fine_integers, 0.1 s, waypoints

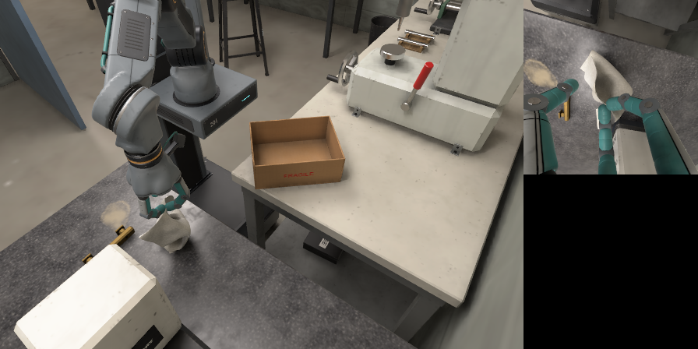R 449 -452 226, 0 0 -100, 96 -28 0, 34, tips 0 -60 146, 5 -1 137, -7 -6 137. Camera 866 -655 771, -43 53 -73, 80 60 -3
44949,-45190,22574,25119,18856,-31,3375,0,-5951,14643,531,-125,13697,-744,-615,13672

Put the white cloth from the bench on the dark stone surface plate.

46828,-45557,21750,25064,18912,-13,3727,0,-5930,14660,-877,-559,12793,874,-554,12718
